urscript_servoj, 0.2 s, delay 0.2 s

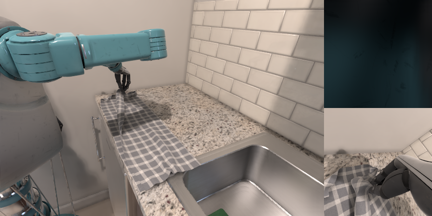R joints 101 41 -106 112 50 -76 94, 525 -177 988, 1 0 -100, 97 -23 1, 0, tips 16 37 125, 21 50 125, 5 47 123. L joints -15 27 -44 135 -5 -56 13, 250 45 818, 12 -11 -99, -76 63 -16, 10, tips 15 -34 124, 21 -59 125, 4 -60 125. Torso joints 335. Camera -243 -619 1324, 85 25 -46, 30 -95 5
servoj([1.7596, 0.7076, -1.8522, 1.9602, 0.8698, -1.3286, 1.6483]) # right
rq_move(255) # right
set_thumb([0.016, 0.037, 0.125]) # right
set_index([0.021, 0.050, 0.125]) # right
set_middle([0.005, 0.047, 0.123]) # right
servoj([-0.2536, 0.4674, -0.7656, 2.3483, -0.0921, -0.9739, 0.2232]) # left
rq_move(229) # left
set_thumb([0.015, -0.034, 0.124]) # left
set_index([0.021, -0.059, 0.125]) # left
set_middle([0.004, -0.060, 0.125]) # left
set_torso([0.335])

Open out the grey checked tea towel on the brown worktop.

servoj([1.8338, 0.7804, -1.8493, 1.7915, 0.9511, -1.0993, 1.2979]) # right
set_thumb([0.019, 0.069, 0.110]) # right
set_index([0.019, 0.028, 0.114]) # right
set_middle([0.005, 0.040, 0.119]) # right
servoj([-0.2533, 0.4671, -0.7657, 2.3493, -0.0921, -0.9753, 0.2230]) # left
